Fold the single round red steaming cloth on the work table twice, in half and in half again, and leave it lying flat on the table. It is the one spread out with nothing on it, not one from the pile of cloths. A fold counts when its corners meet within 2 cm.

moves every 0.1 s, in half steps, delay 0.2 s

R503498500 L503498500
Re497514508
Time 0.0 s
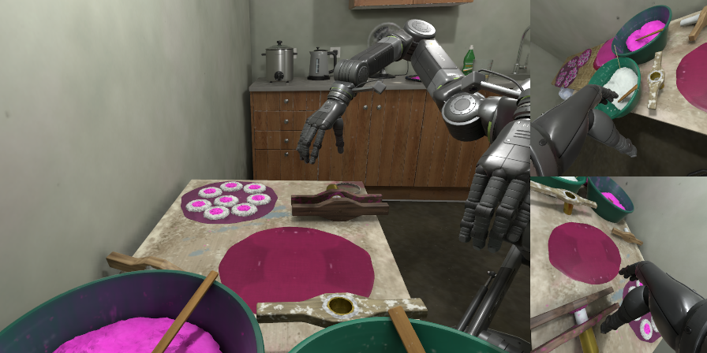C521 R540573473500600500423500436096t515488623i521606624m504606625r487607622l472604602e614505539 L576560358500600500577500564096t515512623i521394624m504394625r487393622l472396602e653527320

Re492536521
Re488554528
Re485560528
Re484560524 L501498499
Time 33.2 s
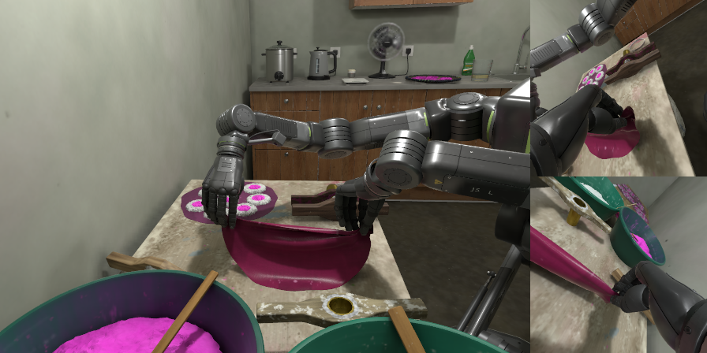C521 R480593420492599493489493401000t516537625i522551626m504548626r488547622l473549609e547566486 L549593413496599511525511404000t516461626i521448626m504451627r487453622l473451609e623550350

R506556544506498494500 L507558543508500503500
R506552538503500494500 L509554536506500503500
R505542528504500496500 L508544529
R504530521503500497500 L506530521501500501500
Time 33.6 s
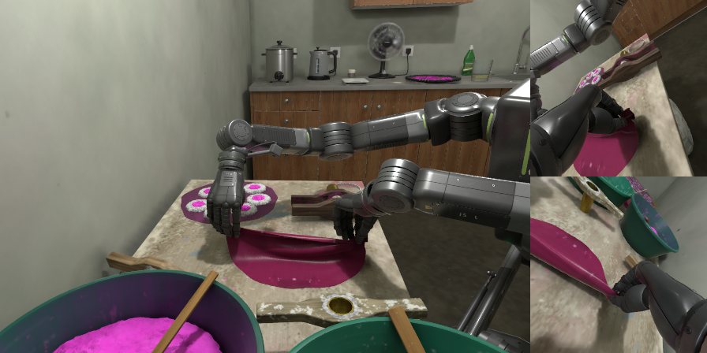C521 R481606431498600498490498401000t516537625i522551626m504548626r488547622l473549609e550570492 L550606424494598518525519405000t516461626i521448626m504451627r487453622l473451609e623562353

R504518513 L504518513
R503508509 L503510506
R503500503
L504500502
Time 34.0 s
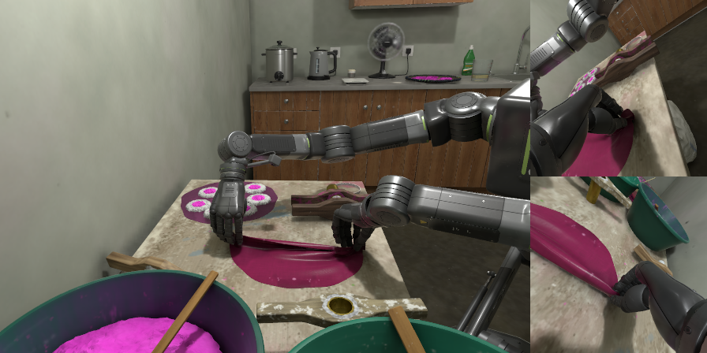C521 R482612435500600500489500401000t516537625i522551626m504548626r488547622l473549609e550572493 L550612428493598518525520405000t516462626i521448626m504451627r487453622l473451609e623565355

hold
hold
L503498500501500501500
Lt500493497i500501499m500499498r500495500l499495501
Lt499504499i500490501m499489499r499485501l499489501
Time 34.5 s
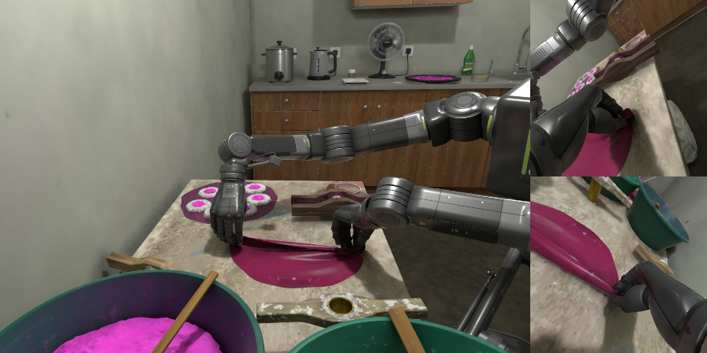C521 R482613436500600500489500401000t516537625i522551626m504548626r488547622l473549609e550572493 L550613428493598518525520405000t516462626i521448626m504451627r487453622l473451609e623565355

Lt499511499i500486500m500484499r500483500l499483501
Lt500514499i500485499m500484499r501488500l500484500
Lt500510500i500492499m500491500r501492499l501491499
Ll501495499
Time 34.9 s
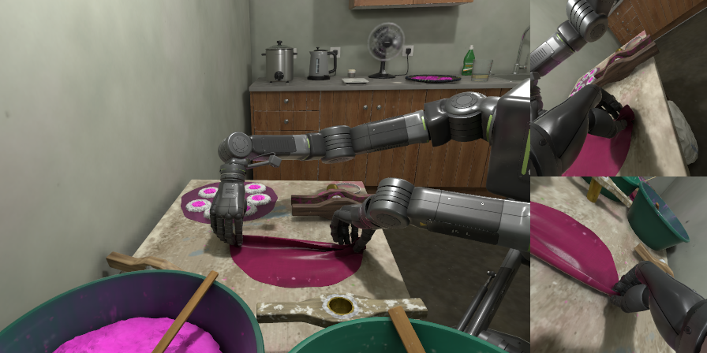C521 R482613436500600500489500401000t516537625i522551626m504548626r488547622l473549609e550572493 L550613428493598519525520405014t515467625i521438626m504439625r487438622l472438610e623566355

hold
L504494499
L504478499r500499500e497482500
L503458500e494472500
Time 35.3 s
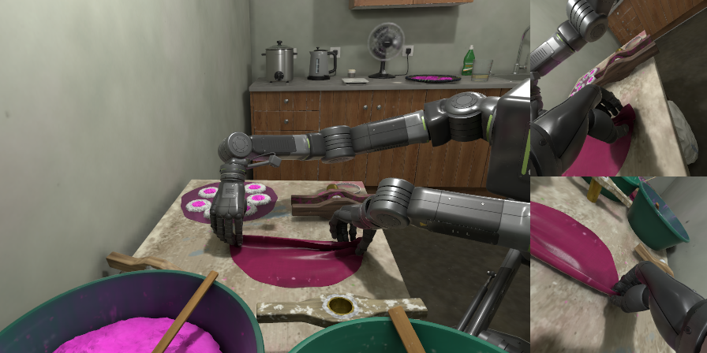C521 R482613436500600500489500401000t516537625i522551626m504548626r488547622l473549609e550572493 L551613428493598519525520405027t515474625i521432626m504433625r488433621l473430609e623565355

L501448499e494468500
L503448500
L503448500
L503452500
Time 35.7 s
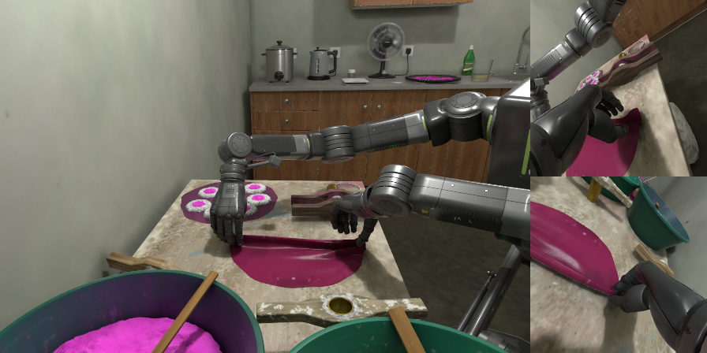C521 R482613436500600500489500401000t516537625i522551626m504548626r488547622l473549609e550572493 L550604428493598519525520405027t515474625i521432626m504433625r488432621l473430609e622559353

L503468500
hold
hold
hold
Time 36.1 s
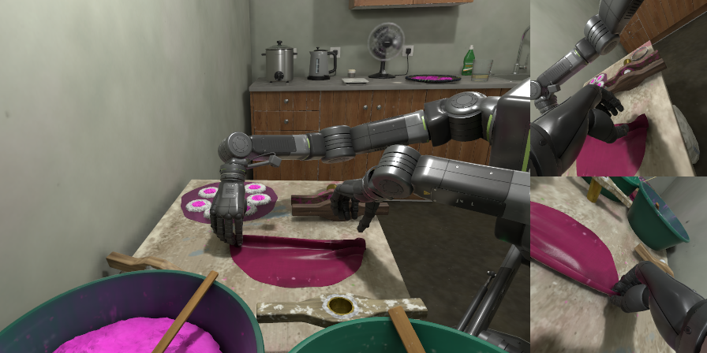C521 R482613436500600500489500401000t516537625i522551626m504548626r488547622l473549609e550572493 L551597428493598519525520405027t515474625i521432626m504433625r488432621l473430609e622556353

R509484497503488509500 L513482488499494499500
R513474496505474517500 L523464475497490497500
R516468493505468523500 L529450464496486498500e521454455
R516470491505468523500 L531446463496484498500e524448455
R516472491505466523500 L535444456494482497500e531446451
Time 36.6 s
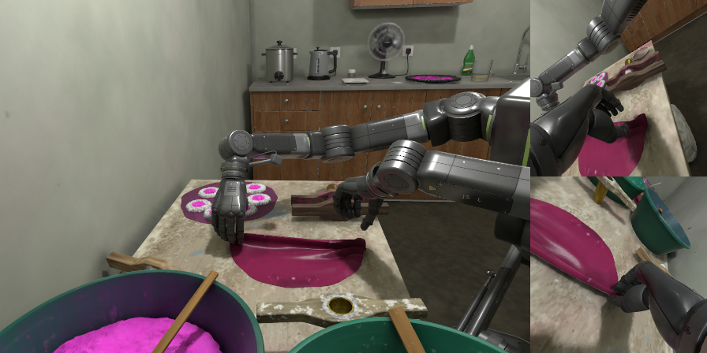C521 R482610435494600501498501400000t516537625i522551626m504548626r488547622l473549609e551571494 L552594426493598518528519406027t515474625i521432626m504433625r488432621l473430609e624554349

R516474491505466523500 L540444449494482497500e537448449
R519478488505464517500 L543448440496480496500e545448446
R519480485507462510500 L544450433496478496500
R520482481506460506500 L544456430497478494500
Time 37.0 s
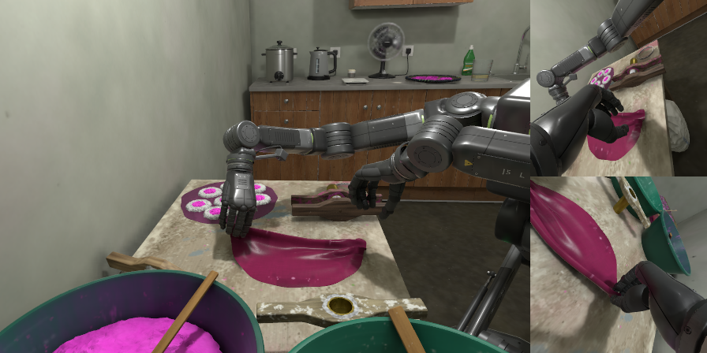C521 R484605433478597502521506402000t516537625i522551626m504548626r488547622l473549609e551570495 L559584417492599513540515409027t515474625i521432626m504433625r488432621l473430609e630543338

R522484482507462504500 L543464429499478496500
R523486481507462504500 L542470430499478496500e558466456
R523486481508460506500 L540472432497480497500
R525490479507460504500 L539476436497482494500
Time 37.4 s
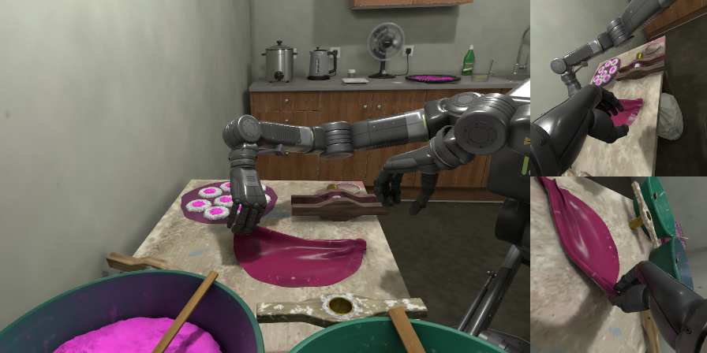C521 R488602430472596499546512412000t516537625i522551626m504548626r488547622l473549609e549569491 L567575402494599510554512417027t515474625i521432626m504433625r488432621l473430609e642534327

R525490479507462504500 L536480436499484496500
R525492477507462504500 L533482439499484496500
R528490477508460506500 L531484443497486497500
R532492475507460507500e495490480 L522488465497490497500e529488489
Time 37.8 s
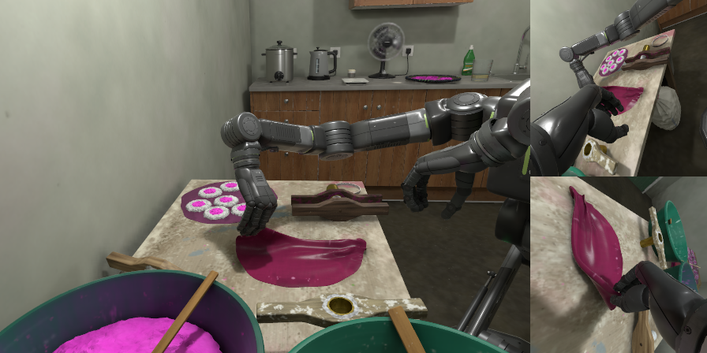C521 R492600426469595496568519429000t516537625i522551626m504548626r488547622l473549609e547567486 L574571388495600508565510425027t515474625i521432626m504433625r488432621l473430609e653529319

R536490474507462510500 L510494488e513490496
R539492477507462510500 L503498500500500500500
R540492476507462510500
R540496478505462509500
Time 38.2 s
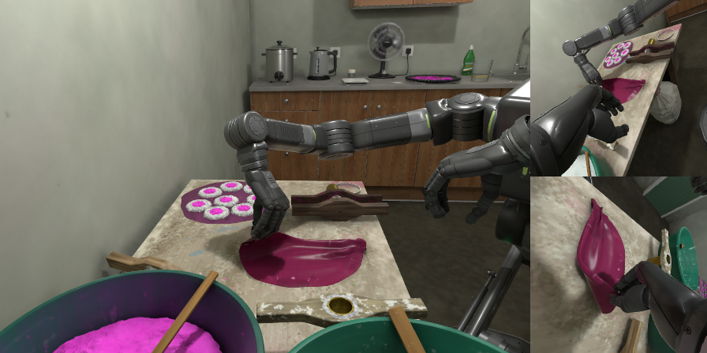C521 R498599420466594491583526451000t516537625i522551626m504548626r488547622l473549609e546566482 L578569381496600507571508430027t515474625i521432626m504433625r488432621l473430609e660527315

R543496481504462510500
R546498487505462511500
R550498491507462510500
R555500497507462510500e500492514
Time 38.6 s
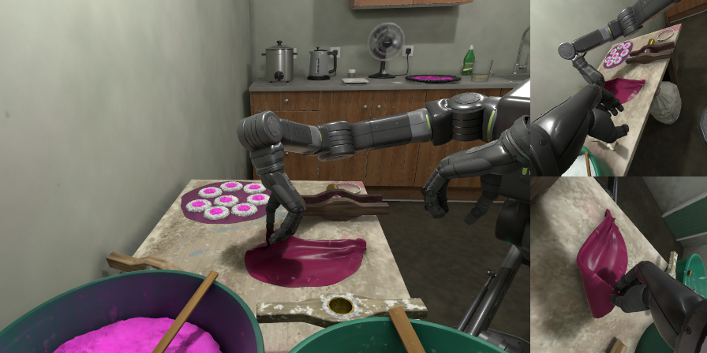C521 R505598415463592485591534477000t516537625i522551626m504548626r488547622l473549609e546566480 L578569381496600507570508429027t515474625i521432626m504433625r488432621l473430609e660527315

R564504503508462512500e501488524
R568506510508462512500e504494527
R569508517510462510500e503492530
R567512524510464507500e505488534
